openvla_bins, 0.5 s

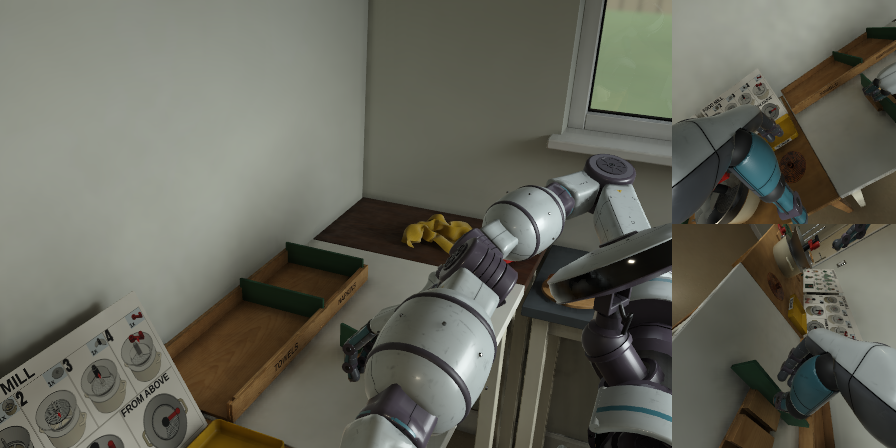R 133 252 1593, -38 64 67, -69 29 -66, 19, tips 21 38 153, 30 77 154, 6 77 155. L 101 246 1207, -1 91 41, 90 18 -39, 119, tips 21 14 152, 30 -130 154, 6 -130 154. Base. Camera 1803, 1 -91 -41

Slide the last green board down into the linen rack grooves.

128 145 135 128 128 128 41 128 128 128 128 128 128 128 128 128 128 128 128 128 128 128 255 128 128 128 128 128 128 128 128 128 128 128 128
